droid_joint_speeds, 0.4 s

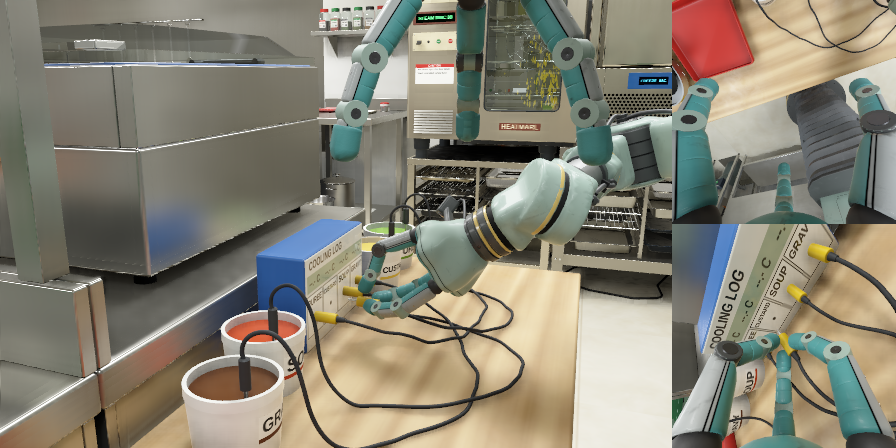R joints 70 47 -84 114 46 -94 -66, 626 -258 60, 81 -16 -56, -55 10 -83, 12, tips 0 -14 147, 12 7 147, -12 7 147. L joints 119 14 -97 75 -104 120 -69, 519 44 288, 0 0 -100, 0 -100 0, 142, tips 0 82 147, 71 -41 147, -71 -41 147. Torso joints 304. Camera 514 453 328, 21 -95 -24, -98 -22 -1

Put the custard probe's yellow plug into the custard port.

[-0.02, -0.04, 0.00, -0.14, -0.09, 0.10, -0.03, 1.00, 0.000, 0.000, 0.000, -0.002, 0.001, -0.001, 0.000, 0.000, 0.000, 0.00, 0.00, 0.00, 0.00, 0.00, 0.00, 0.00, 0.00, 0.000, 0.000, 0.000, 0.000, 0.000, 0.000, 0.000, 0.000, 0.000, 0.000]
